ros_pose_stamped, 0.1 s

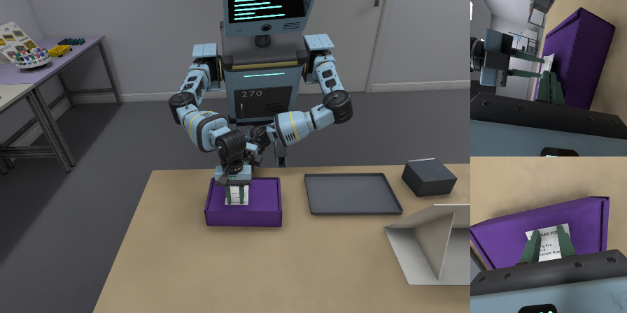R 677 -154 88, 11 0 -99, -10 -100 -1, 30. L 572 -135 91, 86 -45 -23, -25 3 -97, 0. Base. Camera 1372 -135 782, -80 -1 -60, 4 100 -6
right_pose: {position: {x: 0.6766, y: -0.1539, z: 0.0882}, orientation: {x: -0.997, y: 0.050, z: -0.055, w: 0.003}}
right_gripper: {position: 0.0296}
left_pose: {position: {x: 0.5718, y: -0.1347, z: 0.0910}, orientation: {x: -0.438, y: 0.651, z: -0.543, w: 0.298}}
left_gripper: {position: 0.0003}
base: {forward: 0.0000, left: 0.0000, turn_left: 0.000}

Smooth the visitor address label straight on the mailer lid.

right_pose: {position: {x: 0.6766, y: -0.1540, z: 0.0833}, orientation: {x: -0.997, y: 0.050, z: -0.054, w: 0.005}}
right_gripper: {position: 0.0295}
left_pose: {position: {x: 0.5726, y: -0.1340, z: 0.0950}, orientation: {x: -0.437, y: 0.652, z: -0.543, w: 0.298}}
left_gripper: {position: 0.0103}
base: {forward: -0.0001, left: 0.0002, turn_left: 0.000}
